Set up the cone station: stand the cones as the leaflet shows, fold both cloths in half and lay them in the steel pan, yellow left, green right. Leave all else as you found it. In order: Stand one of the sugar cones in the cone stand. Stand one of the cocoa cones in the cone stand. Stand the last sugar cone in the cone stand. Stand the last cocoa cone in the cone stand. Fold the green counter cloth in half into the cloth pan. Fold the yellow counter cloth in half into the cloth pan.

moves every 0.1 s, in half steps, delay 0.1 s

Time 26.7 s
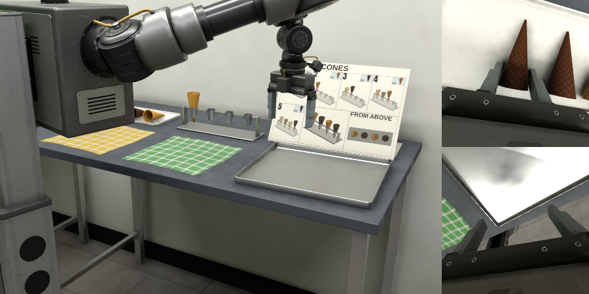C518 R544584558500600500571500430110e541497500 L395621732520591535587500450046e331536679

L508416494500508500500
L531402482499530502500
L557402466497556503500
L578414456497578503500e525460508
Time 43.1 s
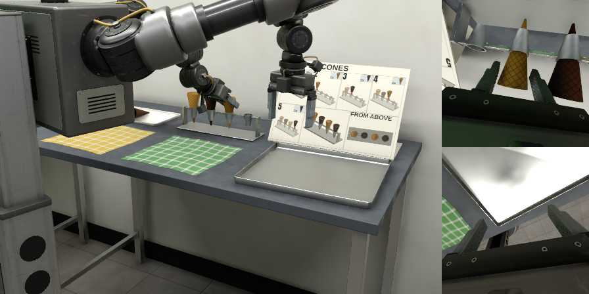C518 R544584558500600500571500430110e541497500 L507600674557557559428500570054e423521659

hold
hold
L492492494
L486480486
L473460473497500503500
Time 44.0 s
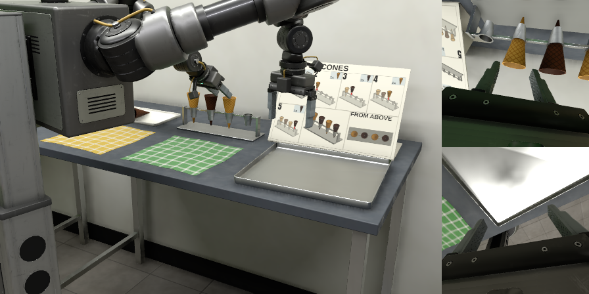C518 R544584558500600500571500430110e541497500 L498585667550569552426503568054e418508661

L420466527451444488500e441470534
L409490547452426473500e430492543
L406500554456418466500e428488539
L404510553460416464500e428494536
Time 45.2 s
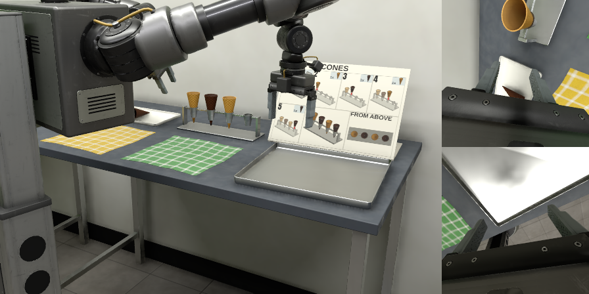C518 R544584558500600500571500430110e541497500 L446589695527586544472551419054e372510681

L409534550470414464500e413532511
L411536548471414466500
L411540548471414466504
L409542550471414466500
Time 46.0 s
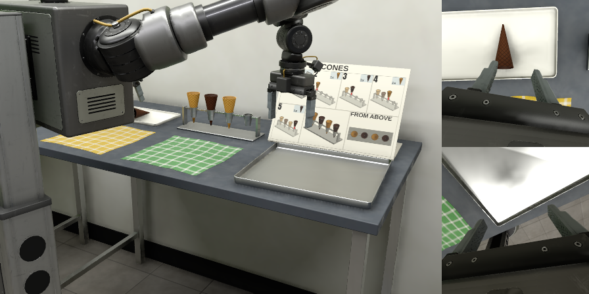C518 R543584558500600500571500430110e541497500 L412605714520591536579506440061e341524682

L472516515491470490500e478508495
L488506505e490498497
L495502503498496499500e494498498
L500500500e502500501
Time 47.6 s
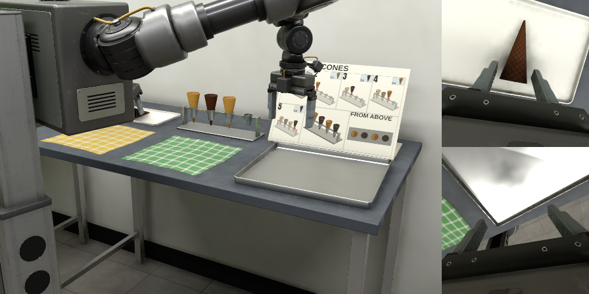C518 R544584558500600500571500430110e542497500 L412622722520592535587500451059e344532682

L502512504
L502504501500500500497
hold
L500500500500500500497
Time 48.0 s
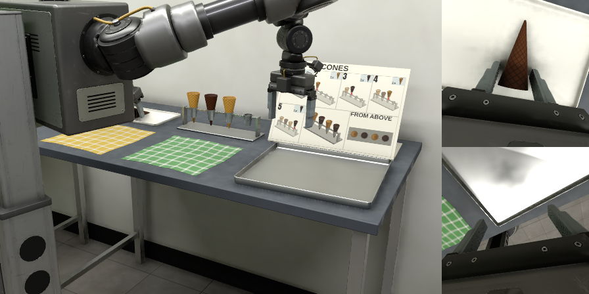C518 R544584558500600500571500430110e542497500 L412623722520591535587500451054e345533682

hold
L498498499500500500497
hold
L500498500500500500497
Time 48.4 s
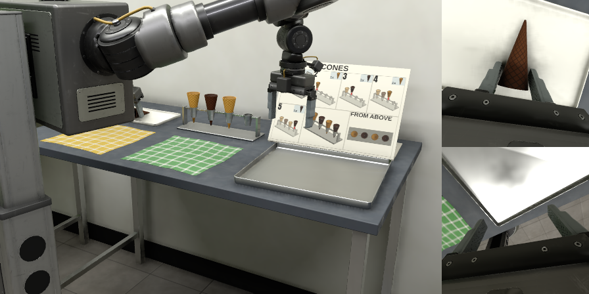C518 R544584558500600500571500430110e542497500 L412623722520591535587500451048e345533682

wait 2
L500500500500500500497
hold
L500500500500500500496
L500500500500500500509
L500500500500500500509
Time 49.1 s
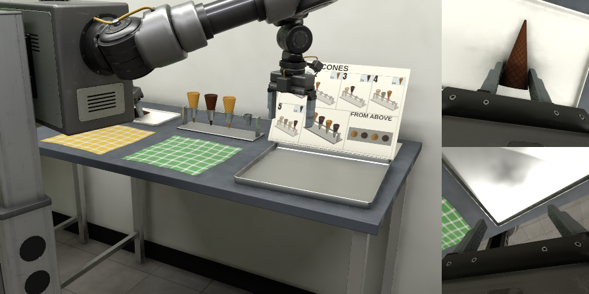C518 R544584558500600500571500430110e542497500 L412623722520591535587500451045e345533682

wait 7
L500500497
hold
hold
hold
L500486500
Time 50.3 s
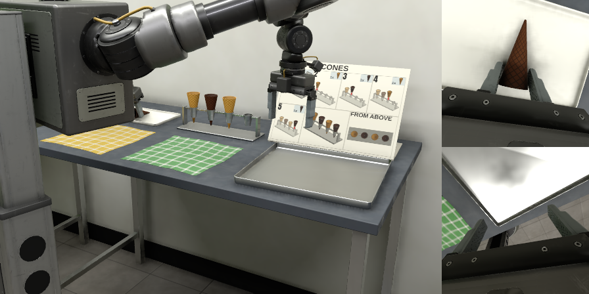C518 R544584558500600500571500430110e542497500 L412623722520591535587500451045e345533682

L500470500
L503440500
L508418494500508500500e491454498
L535402480499530502500
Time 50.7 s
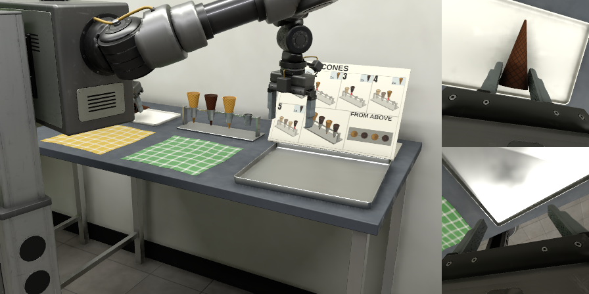C518 R544584558500600500571500430110e542497500 L413613722521591535586500449045e343527682

L563404462499556504500
L589414449499578504500
L597430443497588503500
L602438439496590505500e560462503
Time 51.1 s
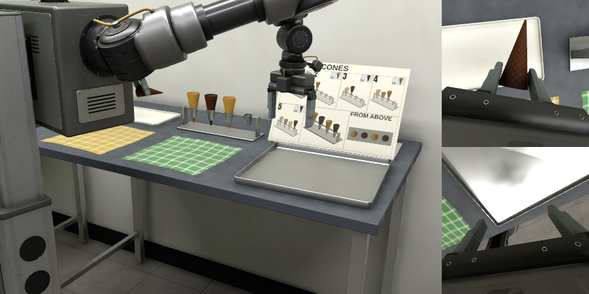C518 R544584558500600500571500430110e541497500 L428596712532592522554501416045e348519682

L602442437498592506500e578452500
L601444435501592508500
L601448435502592510500
L601452435504592514500
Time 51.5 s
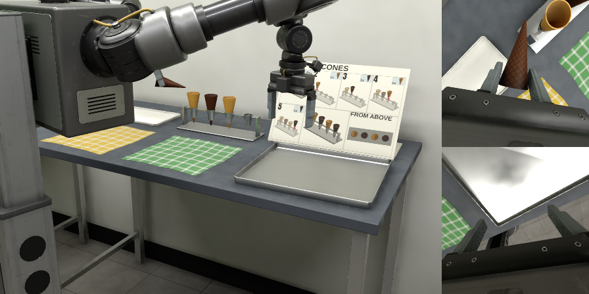C518 R543584558500600500571500430110e541497500 L448585699533594500492502400045e366510681

L601458435506592515500
L603462435509592518500
L604468438513590519500e673446420
L606470438522590518500
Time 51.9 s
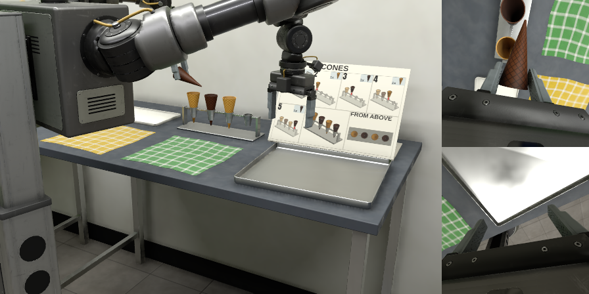C518 R544584558500600500571500430110e541497500 L468577687518598488435502424045e398500670

L607472440527588517500
L605478442534586515500
L606482448537582512500
L602490452542578509500e596514390
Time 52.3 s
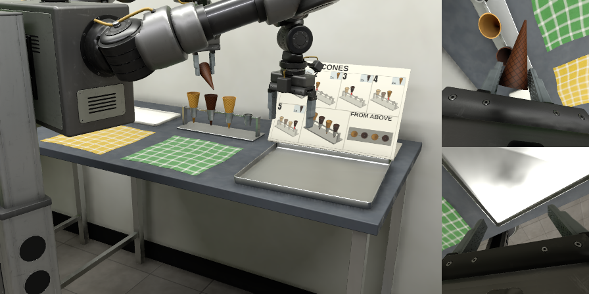C518 R544584558500600500571500430110e541497500 L489573675504600503403504475045e428495646

L598494457546574504500e575524409
L588504464550568500500e539512444
L577510473550560493500e512502479
L562516481551554485500e490500515
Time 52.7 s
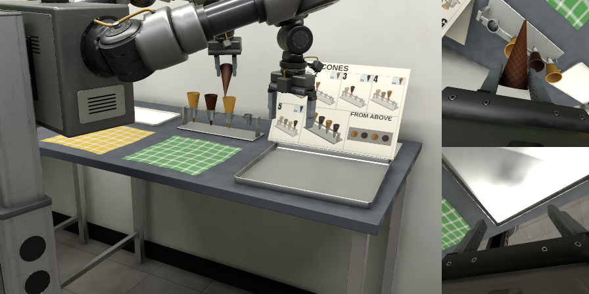C518 R544584558500600500571500430110e541497500 L507573667511594532403504523045e438498632

L553520487551550480500e482502532
L546522491552546475500e480512540
L543524489549544473500
L536522488543538476500
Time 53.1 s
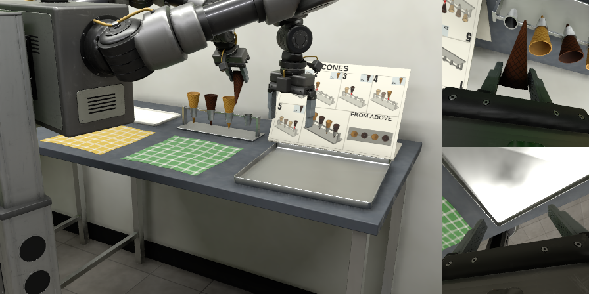C518 R544584558500600500571500430110e541497500 L516577664539575554417503555045e435500638

L527518489536532478500e492526525
L519514493526522485500e492530525
L511510496516514490500e494520516
L506502499507508495500
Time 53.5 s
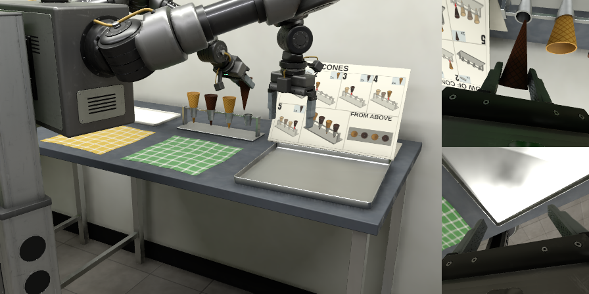C518 R544584558500600500571500430110e541497500 L521580663556559559427500569045e435504641

hold
hold
hold
hold
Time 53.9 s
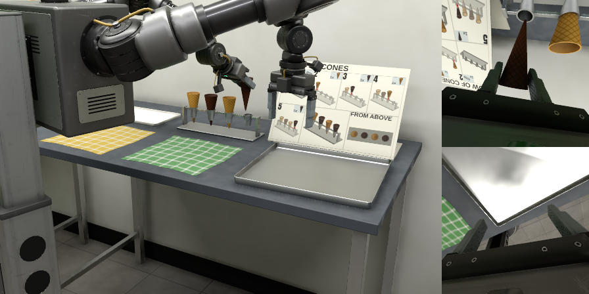C518 R544584558500600500571500430110e541497500 L521580663557558558428500570045e434504642

hold
hold
L499500502
hold
hold
L500500500
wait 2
L508508506501500498500e502520507
L514520512e503538513
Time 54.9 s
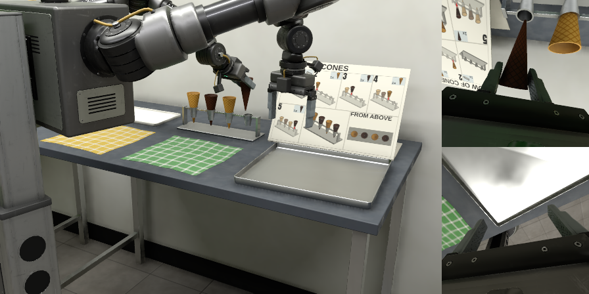C518 R544584558500600500571500430110e541497500 L522580663557557559428500570045e434505642

L513542513e505546509
L506560508e509550505
L502570501e509556505
L500566500e501562511
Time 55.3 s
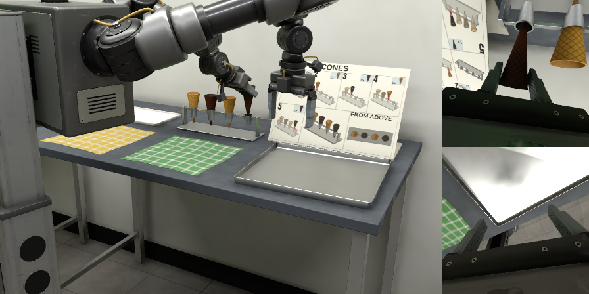C518 R544584558500600500571500430110e541497500 L524591665557557559428500570045e436515643

L498550499e500550510
L497534500
L499516502
L500506500500500500510
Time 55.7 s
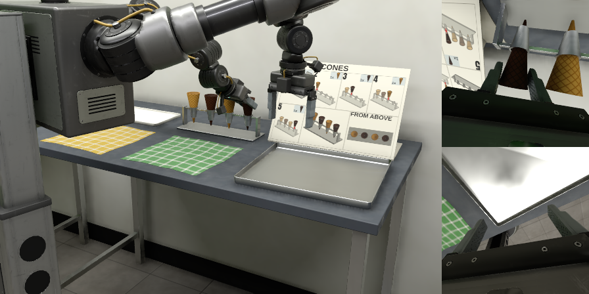C518 R544584558500600500571500430110e541497500 L523599665557557559428500570045e436523645

L500500500500500500509
hold
hold
hold
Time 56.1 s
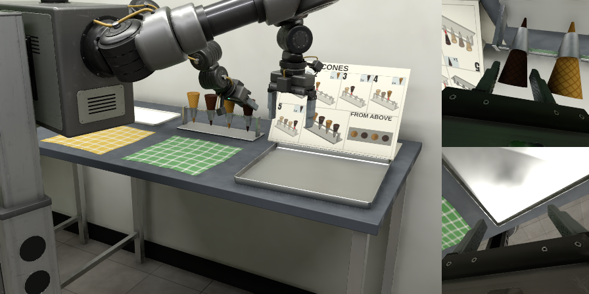C518 R544584558500600500571500430110e541497500 L523599665557557559428500570054e436523645

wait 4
R495500503500494500500 L494490492
R488500508500488500500 L486478483
R477500518500478500500 L472456469497500503500
R467500527500468497500 L459438461492500509500
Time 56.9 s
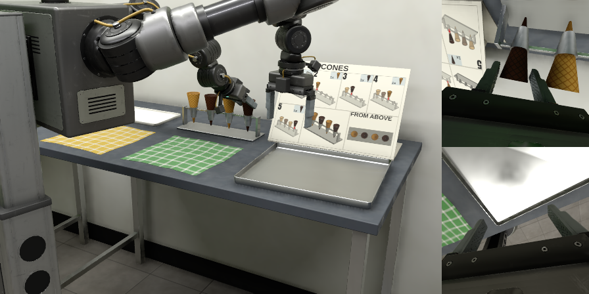C518 R542584560500600500576500435110e541497501 L521595662557558558428500570054e435519646

R455500538500454497500 L455426460476496519500
R443498546500442497500 L450428463458490525500
R437498554498432499500e484482563 L430450462442472517500
R433500559498428499500e479480569 L407478459435454500500e451460540
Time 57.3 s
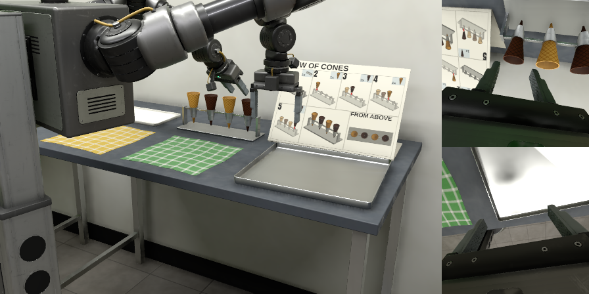C518 R532584568502600500595498468110e539495511 L510582654545577546423507564054e429507649

R430500559498426499500e477482572 L390498458434436492500e444460542
R427500559500426500500e474486572 L381506458437428492500e441460540
R430498559500428500500 L382506457443424497500e443462534
R431500557500426500500 L381508456445422501500e442468532
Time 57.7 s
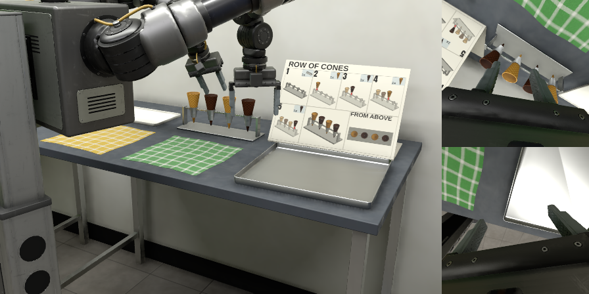C518 R518584580502600500598498519110e534491526 L488582646533590528406530515054e418499657

R431500557499426502500 L381506456449418505500e445466525
R431500557499428502472 L378506456454414509500e448474525
R434500554499432502500 L378506459460414514500e452470517
R438500550500436503460 L380506457465414517497e451478522
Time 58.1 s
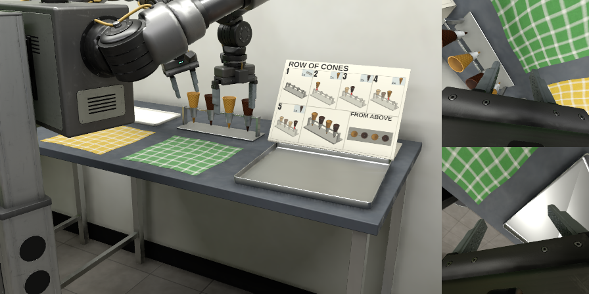C518 R505584592502600500577499563102e527489540 L465583638517598513414521454054e407494663

R450500542500446503460 L390504460471420520496e459490518
R460500532502458501460 L406502466479432519500
R474500522500472500471 L434502476486450517497
R484500513500482500500 L457502485491468511500
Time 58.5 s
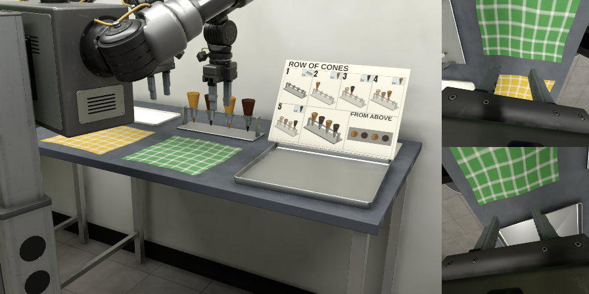C518 R496584599501600500554500584044e521489548 L446584632503600503443504418047e400492666

R492500506 L479502491495484506497
R499500502
R500500500500500500500
hold
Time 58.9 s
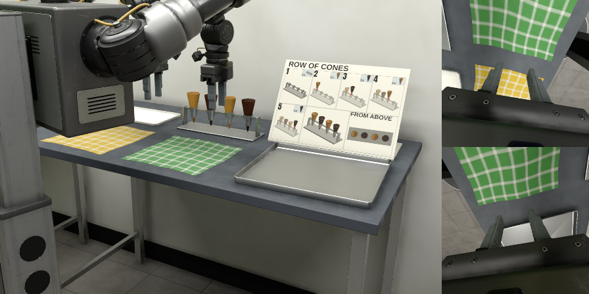C518 R495584600500600500551500586044e520489549 L443584631500600501449500414044e399493667

hold
R500512500 L499512502
R500526500 L499526502
R502552501 L500552500
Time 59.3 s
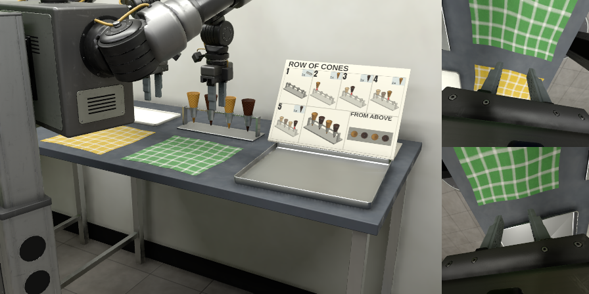C518 R495586600500600500551500586044e521490550 L443586631500600501449500414044e400495667

R503574503 L500576500
R500604503500500503500 L500602503e525574513
R500618503 L500618503498500499500e525584510
R500622500e504584529 L499620502e524592509
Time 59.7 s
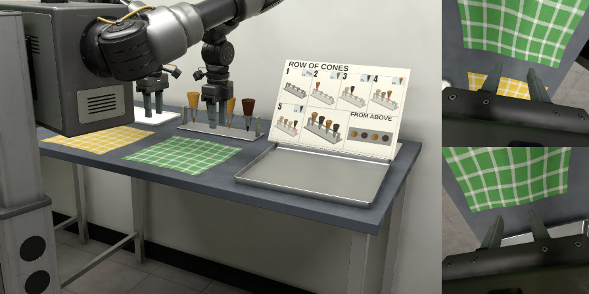C518 R495605601499600500551501586044e523504555 L443605631500600500449500414044e405508669

R500612500 L497612500e519592505
R498588499 L498588499500500500500
R498564499 L498566499
R500540500 L501540498
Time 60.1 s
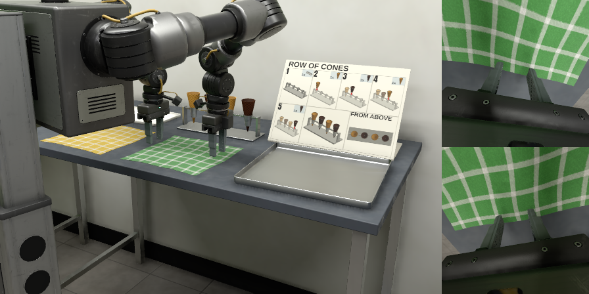C518 R495624600499600500551501586044e523518559 L443624631499600500449499414044e408523670

R500522500 L500524500
R498510499 L500510500
hold
hold
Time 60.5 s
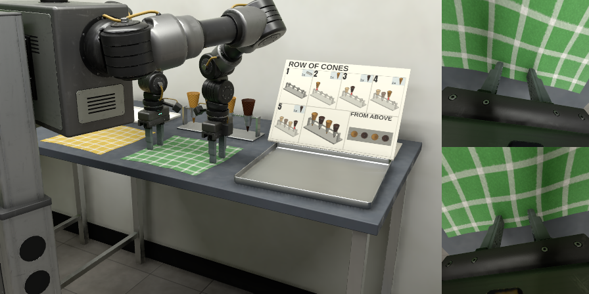C518 R495626601500600500551500586044e523520560 L443626631500600500449500414044e408526670

R500506500500500500490 L498504499499500502490
R500506500500500500490 L498504499500500500490
R500506500500500500490 L498506499500500500490
R502506501500500500490 L500506500497500500490
R502506501500500500490 L500506503497500500490
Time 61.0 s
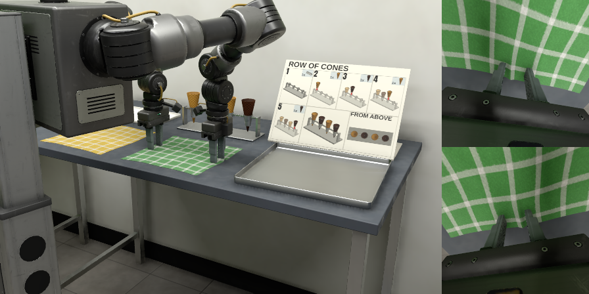C518 R495626600500600500551500586027e523520560 L443626631500600500449500414034e408526670

R502506501500500500490 L499506502499500502490
R502506501500500500490 L500506500500500500490
R502506501500500500492 L498506499499500502490
R502506501500500500492 L498506499499500502490
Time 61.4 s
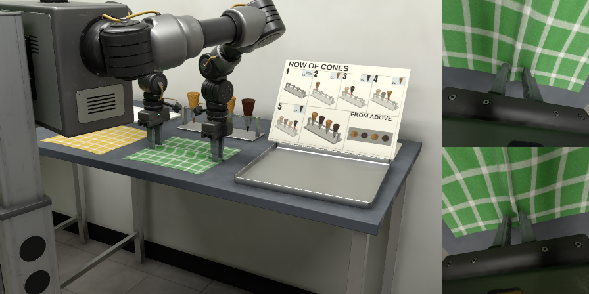C518 R495626600500600500551500586009e523520560 L443626631500600500449500414022e408526670

L497506500499500502492
L498506499500500500492
L498506499499500502492
hold
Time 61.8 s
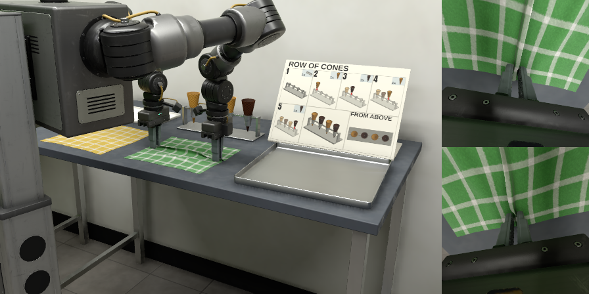C518 R495626600500600500551500586008e523520560 L443626631500600501449500414008e409526670

hold
hold
R500504500 L500502500
R500492500 L500492500498500499500
R500476500500498500500 L500476500498498499500
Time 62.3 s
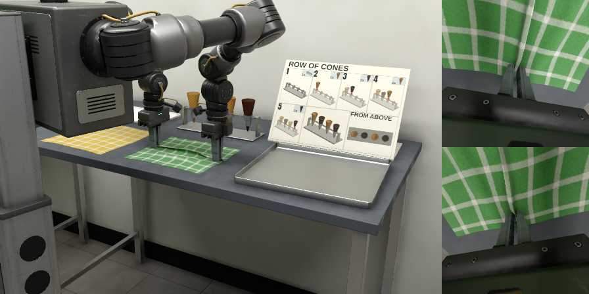C518 R495626600500600500551500586007e523519560 L443626631500600500449500414007e408526670

R502448501 L500448500
R500424500 L498424499e491436498
R498402499500500500495 L498402499e484414497
R498390499 L498390499
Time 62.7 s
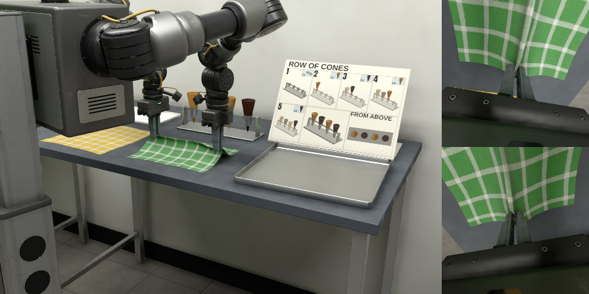C518 R495612601500600500550500587007e523509557 L443612631500600500450500414007e406514670

R498384499e490412474 L500384500
R497384495500504500500e489412470 L502384501500504500500
R488386477500514500500e492416460 L505386504500516500500
R476390457499528502500e497424451 L509392505499528502500
